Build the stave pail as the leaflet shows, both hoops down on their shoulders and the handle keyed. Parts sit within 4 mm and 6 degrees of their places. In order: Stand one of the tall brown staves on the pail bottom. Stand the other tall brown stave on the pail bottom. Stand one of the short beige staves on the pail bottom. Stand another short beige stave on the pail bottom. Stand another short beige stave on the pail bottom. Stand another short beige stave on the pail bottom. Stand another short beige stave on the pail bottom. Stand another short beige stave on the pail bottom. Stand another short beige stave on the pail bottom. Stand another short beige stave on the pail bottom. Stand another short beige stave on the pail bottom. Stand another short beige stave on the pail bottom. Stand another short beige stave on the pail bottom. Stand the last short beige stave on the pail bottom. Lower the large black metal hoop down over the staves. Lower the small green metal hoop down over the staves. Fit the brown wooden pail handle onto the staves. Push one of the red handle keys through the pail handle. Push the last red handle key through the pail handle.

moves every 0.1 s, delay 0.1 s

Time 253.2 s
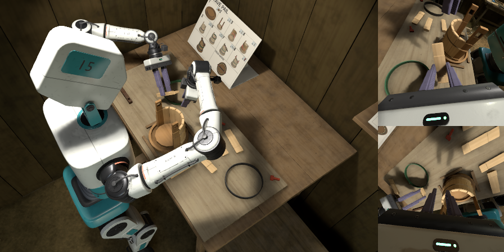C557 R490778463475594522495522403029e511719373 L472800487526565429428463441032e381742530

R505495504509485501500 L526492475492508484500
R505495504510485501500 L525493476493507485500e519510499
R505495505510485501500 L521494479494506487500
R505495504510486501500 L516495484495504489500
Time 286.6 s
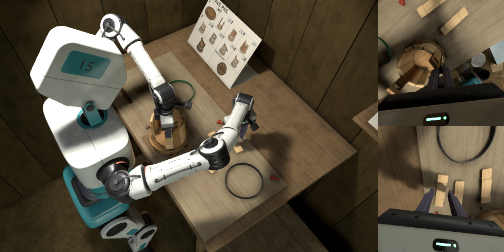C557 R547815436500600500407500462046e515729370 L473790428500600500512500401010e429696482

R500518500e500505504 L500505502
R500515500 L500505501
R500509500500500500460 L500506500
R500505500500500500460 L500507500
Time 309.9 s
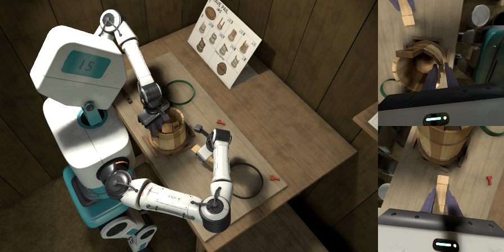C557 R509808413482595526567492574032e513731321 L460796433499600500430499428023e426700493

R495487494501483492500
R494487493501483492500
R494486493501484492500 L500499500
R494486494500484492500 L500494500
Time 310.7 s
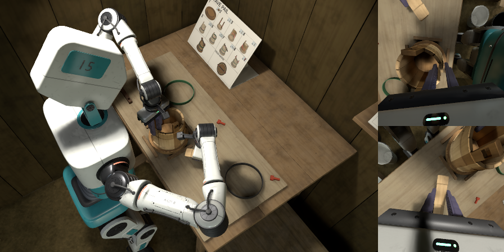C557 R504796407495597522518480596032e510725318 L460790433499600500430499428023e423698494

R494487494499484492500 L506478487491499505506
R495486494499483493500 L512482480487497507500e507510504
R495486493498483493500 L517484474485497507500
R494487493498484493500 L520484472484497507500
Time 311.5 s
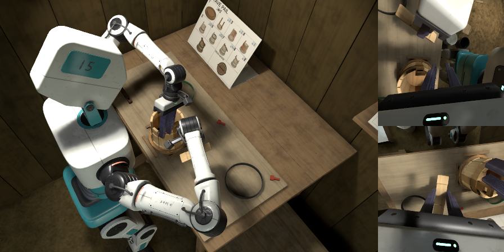C557 R499784402508598517463487592032e507720316 L474773415481590461440457432029e434712494

R494487494497484494500e496490500 L528481489484498508500
R494487493496484494500 L529481493484497508500
R494486494496483494500 L530481498484497508500
R494486494496483494500 L530481502485497508500
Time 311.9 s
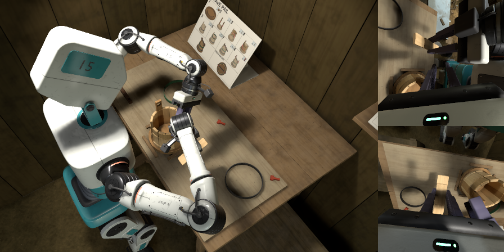C557 R496778399514598514440497580032e506717317 L487764411471575440449435443029e442722488

R495486494496484494500 L529482504485498508500
R494486493495484494500 L525485505487498507500
R494487493495484494500 L519489505490498506500
R495489495496486495500 L511493504494499503500
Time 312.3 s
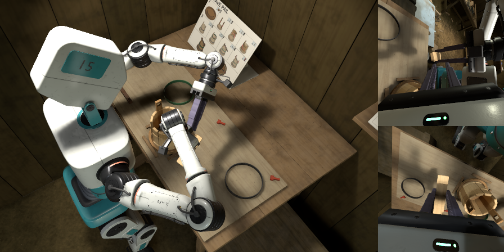C557 R493772396520597512422508562032e505714317 L498757413465556425460419458029e450730477

R496491496497490496500 L506497502498500501500
R498494497498494498500 L503499501499500501500
R499497499499497499500
hold
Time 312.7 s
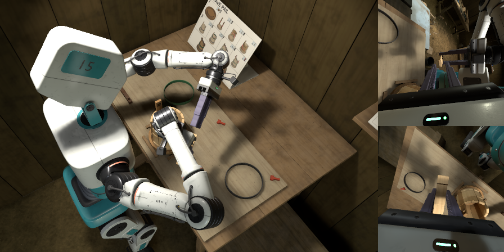C557 R492768394523597511415515550032e504712318 L501755414464552423462416461029e451731473

hold
hold
hold
hold
L497504493501500500500
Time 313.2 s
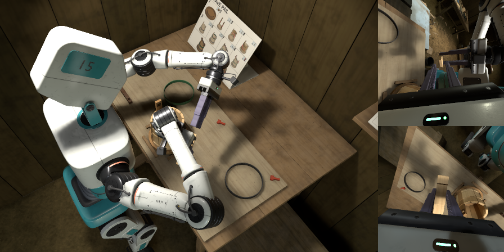C557 R492768394523597511415515550032e504712318 L501755414464552423462416461029e451731473

L494509486
L492513481501499499500
L492513479501499499500
L493511483
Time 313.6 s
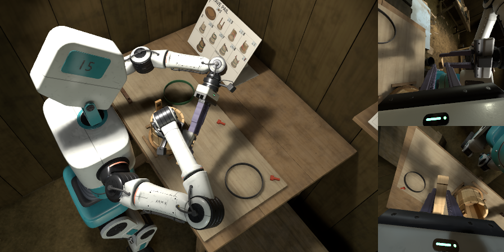C557 R492768394523597511415515550032e504712318 L497760406465554423462417459029e450732479

L496508489501500500500
L498504495
L499501498
hold
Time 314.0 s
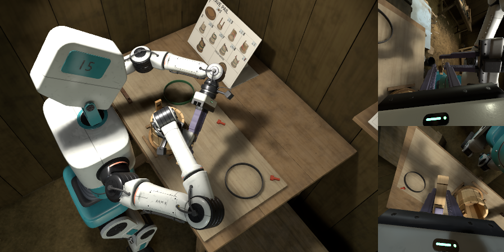C557 R492768394523597511415515550032e504712318 L496762403465555424462417459029e449733479

L500500500500500500470
hold
hold
hold
hold
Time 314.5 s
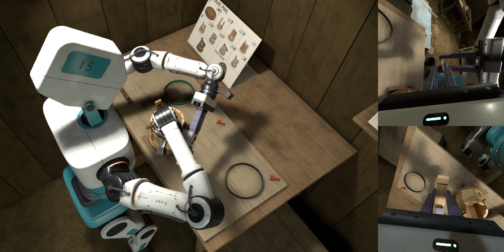C557 R492768394523597511415515550032e504712318 L496762403465555424462417459011e449733479

R500500500499500500500
R500500500499500500516
hold
hold
hold
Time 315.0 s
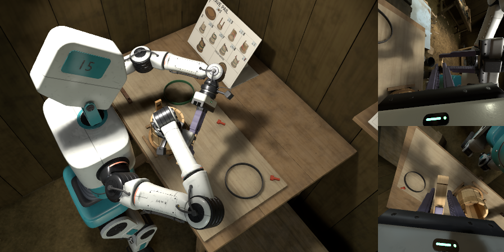C557 R492768394523597511415515550048e504712318 L496762403465554424462417459010e449733479

R500499499
R498493499e497495498
R496486499500500500532e495491498
R495482498
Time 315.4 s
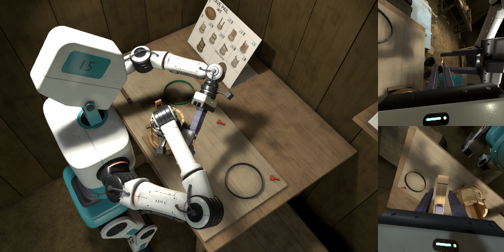C557 R491765394523597511415515550069e503710318 L496762403465555424462417458010e449733479

R496482498 L499500501500500499500
R498489499 L495500503503501496500
R499497499 L489499507506503493500e490482513
L479498512509505490500
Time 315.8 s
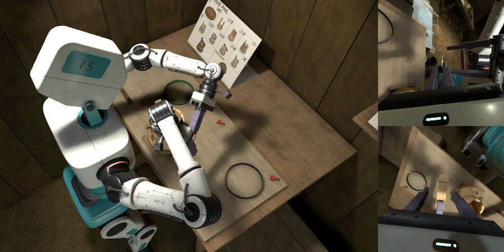C557 R490760393523597510415515550080e502708318 L494762404467560427456422456010e447729483

L471498516511506488500
L468500519511507487500
L467502520511507488500
L468504519512508489500
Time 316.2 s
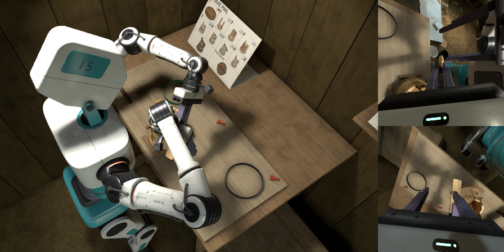C557 R490760393523597510415515550080e502708318 L480763412474577442438440449010e437718495

L468506519512509490500
L468509518512509490500
L469511519513508490500
L470513519513509490500
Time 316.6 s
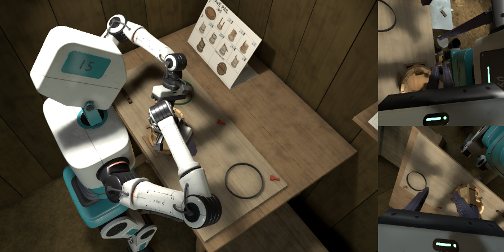C557 R490760393523597510415515550080e502708318 L466766421482590460423462449010e426710502

L470515519513509491500e479484507
L471516518513509492500e481484504
L471517518513509493500e483486502
L472519518514510493500
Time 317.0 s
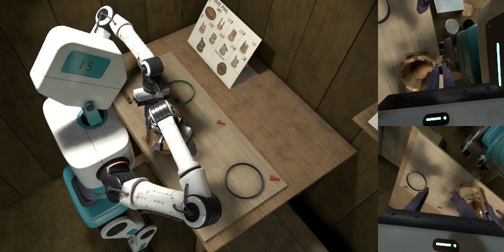C557 R490760393523597510415515550080e502708318 L453774429491598481412484455010e417704505

L476520517513510493500
L487520515511508495500
L500520514509506496500
L510519510505503498500
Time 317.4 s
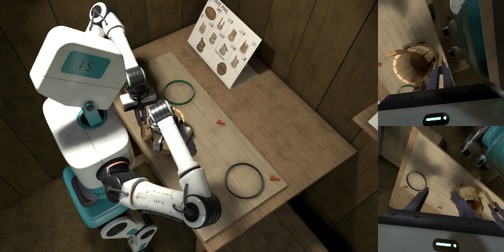C557 R490760393523597510415515550080e502708318 L448783437500600499406499465010e415701504

L515517507
L515513506
L513510505
L508506503
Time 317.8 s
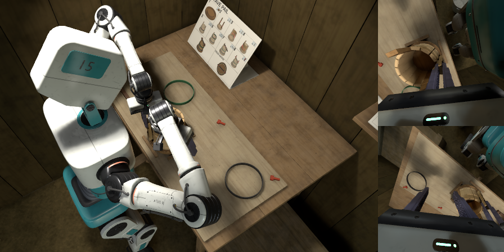C557 R490760393523597510415515550080e502708318 L454789439500600500406499466010e419705504

L504503501
L501501500
hold
hold
hold
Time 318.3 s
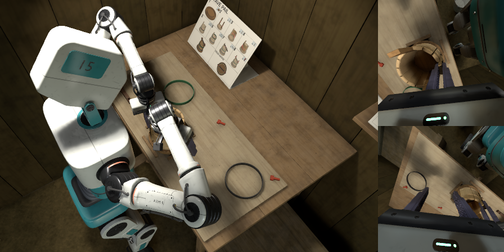C557 R490760393523597510415515550080e502708318 L455790439500600500406500466010e420705504

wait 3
L503502500501500500500
L505505500502501500500
L504506500
L502505500
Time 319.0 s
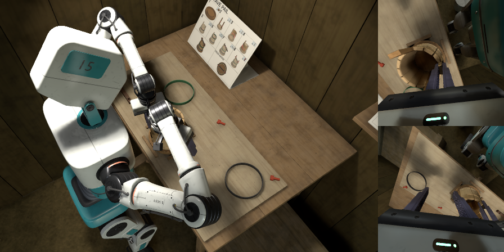C557 R490760393523597510415515550080e502708318 L456791439500600502406500467010e422706502

L501505500
L501506500
L500507500
L500507500e502500498
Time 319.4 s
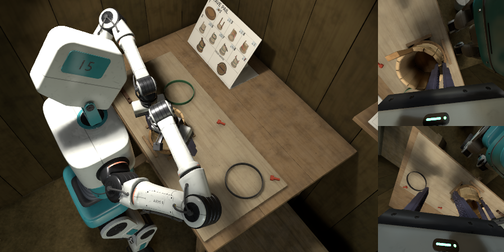C557 R490760393523597510415515550080e502708318 L456794439500600501406500467010e423707503

L500506500e501499498
L500504500
hold
hold
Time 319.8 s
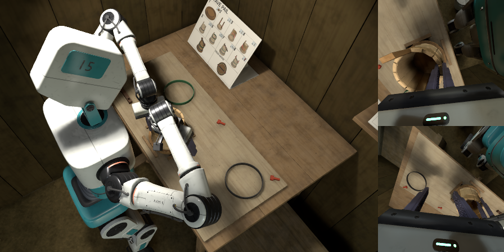C557 R490760393523597510415515550080e502708318 L456796439500600502406500467010e423707502

hold
R505503499502505502500 L501500500500500500514
R512507498503510504500
R521514495504513506500
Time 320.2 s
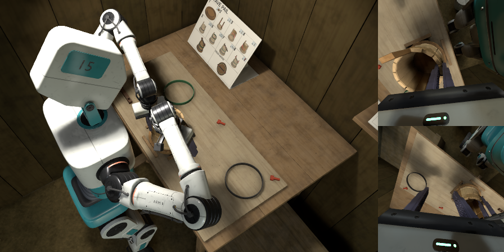C557 R492762393521597511418511557080e503711316 L456796439500600501406500467023e423707502

R527518494504516507500
R530520493504517508500
R530520493504517508500 L499499500
R530520493504517507500e497517486 L499494500
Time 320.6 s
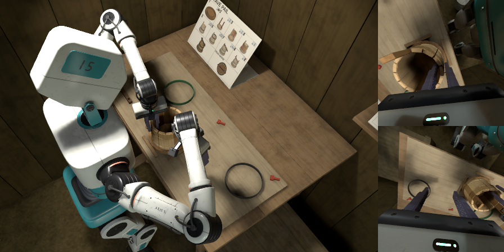C557 R505770390512598513435498576080e503722308 L456796439500600501406500467024e423707502

R530519494503517507500 L500488500
R530519494502517507500 L500482500
R531520493502518507500 L501477500500499500500
R530519493502518507500 L506472498499497499500
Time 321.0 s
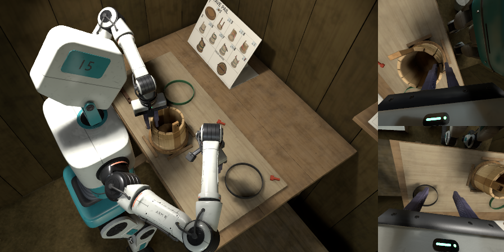C557 R519779387504599515458488590080e502728304 L457788439500600501406501466024e421704502

R530519493502517507500 L512469496498495498540
R530519494501517508500 L522466493497493497540
R531519494501517508500 L532465489496492496540
R531520494500517508500 L539470486496492496540e510491482
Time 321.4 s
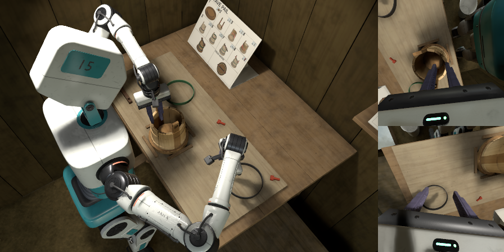C557 R532787384495598517485482597080e504731305 L466773436505600497410503457050e420700500

R530520494500517508500 L544478484496491496530e515494479
R530519494500517507500 L547492483496491496500e520501479
R530519493499517507500 L548506484496492495500e523507481
R530519493498517508500 L545519485495492495500e523512485
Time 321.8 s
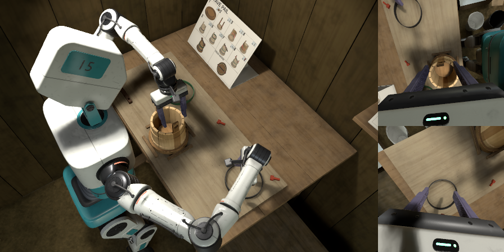C557 R546796380487597519513483598080e507733309 L486769428511599492416505445080e428700490

R531519494498517508500 L541529486495491496500
R531519494498517508500 L537537488495491496500
R530519494498517508500 L534541488495491495500
R530519494497517508500 L530543489494491495500
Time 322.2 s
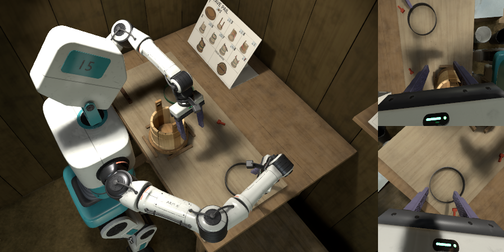C557 R559805377479595521540489591080e513736320 L503783422517598487425504434080e438708484

R530518494497516508500 L527545490494492495500
R526516495497513507500 L525546492494492496500
R520512496497511505500 L523546492494492496500
R512507497498507502500 L518540493495493497500
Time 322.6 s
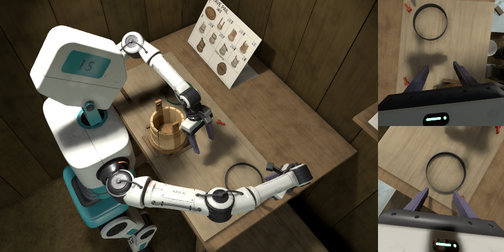C557 R570812375472593522559499580080e518741337 L514803418524595481434502425080e445720482

R506503499499503501500 L513531495496494497500
R503501499 L507520497
L503510498499499499500
L502504499
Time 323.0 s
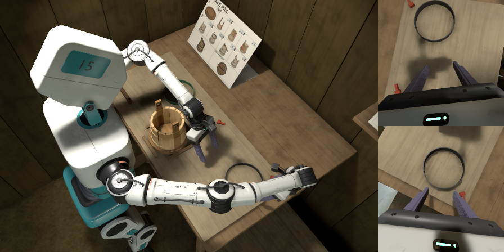C557 R572813375471593522561501579080e519743341 L518812417528594478438500421080e448726480

L500501500
hold
hold
hold
R498507502 L501500500
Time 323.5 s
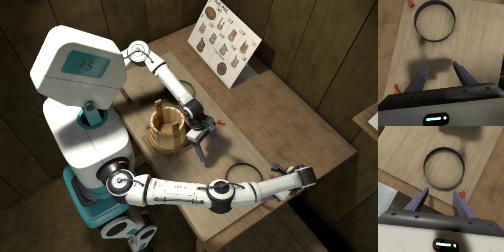C557 R572813375471593522561500579080e519743341 L518813417528594478438500421080e448726480

R497514504 L501500501
R496517504
R496515504
R495511503
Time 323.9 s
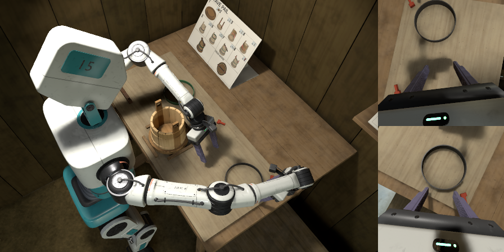C557 R570818376471593522561501579080e519745339 L518813417528594478438500421080e448726481

R495507504
R494503505
R491501507e498493490 Le500500500
R485500512
